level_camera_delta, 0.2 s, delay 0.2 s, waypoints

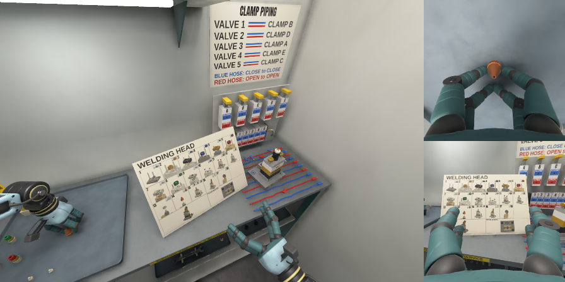R 113 463 205, -51 -7 86, 86 0 51, 112, tips 19 -66 131, 19 66 131, -19 66 131, -19 -66 131. L -533 605 243, 0 100 0, -100 0 -6, 20, tips 19 17 130, 19 -18 131, -19 -7 130, -19 5 131. Base. Camera 1474, 0 62 78, 100 0 0

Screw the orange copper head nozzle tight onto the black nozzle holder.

R501500500501499500500t500500500i500500500m500500500r500500500 L500491500501501500486t500494498i500511497m500510495r500489495 B500500500
